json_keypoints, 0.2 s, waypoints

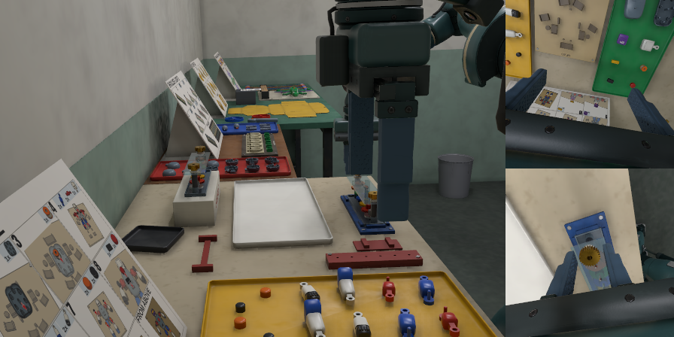R 289 -458 84, 0 0 -100, -100 7 0, 36. L 426 376 305, 0 0 -100, 0 100 0, 110. Base. Camera 514 790 429, 2 -97 -26, -100 -1 -4
{"right": {"points": [289.2, -458.2, 204.2, 316.8, -460.2, 84.1, 260.8, -456.5, 84.3]}, "left": {"points": [425.6, 375.5, 425.3, 425.6, 440.6, 305.3, 425.7, 310.6, 305.2]}, "base": [0.0, 0.0, 0.000]}

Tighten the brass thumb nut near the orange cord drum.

{"right": {"points": [289.2, -457.9, 204.2, 314.9, -447.6, 84.2, 262.9, -468.9, 84.3]}, "left": {"points": [425.6, 375.5, 425.2, 425.6, 440.6, 305.2, 425.7, 310.6, 305.2]}, "base": [0.0, -0.2, 0.000]}
